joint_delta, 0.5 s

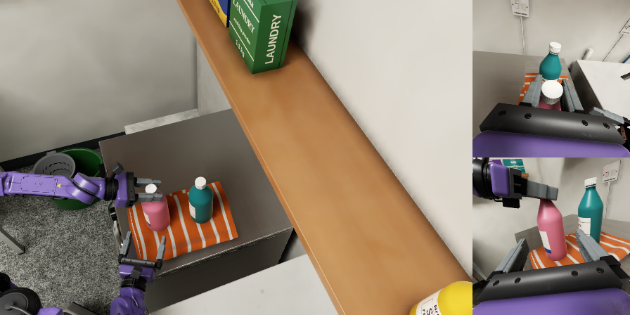R joints 77 94 42 129 -107 65 129, 411 -302 125, 96 29 0, 29 -96 0, 94. L joints 55 -4 107 79 -152 -41 -135, 535 -276 205, 55 -77 -34, -82 -58 -1, 37. Torso joints 829. Camera 57 -666 1235, 55 17 -82, 39 -92 7

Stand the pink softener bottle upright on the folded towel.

L503501499502507496502547
